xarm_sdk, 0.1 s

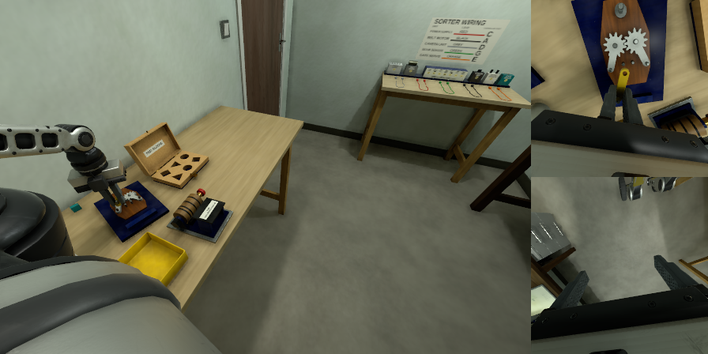R 302 -295 466, 0 0 -100, 0 100 0, 110. L 196 641 87, -1 -1 -100, 87 -49 0, 12. Base. Head 34 42. Camera 109 48 540, 62 42 -66, 57 -82 0
right.set_servo_cartesian([302.1, -295.3, 466.0, 180.0, 0.0, 180.0])
right.set_gripper_position(850)
left.set_servo_cartesian([196.3, 641.4, 86.5, -179.9, 0.4, 61.0])
left.set_gripper_position(92)
base.move(0.0, 0.0, 0.0)
head.move(34.4, 41.6)

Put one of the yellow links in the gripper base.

right.set_servo_cartesian([302.1, -295.1, 466.1, 180.0, 0.0, 180.0])
left.set_servo_cartesian([196.1, 641.3, 69.5, -180.1, 0.2, 61.4])
left.set_gripper_position(2)
base.move(-0.1, 0.0, 0.0)
head.move(34.4, 41.5)
